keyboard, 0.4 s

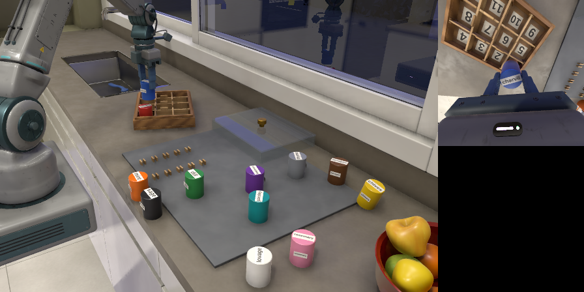R -239 417 1254, 0 100 -1, 68 0 -73, 45. Base. Camera 563, 0 46 89, 100 0 0

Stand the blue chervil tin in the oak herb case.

> a16 f8 w41 x10
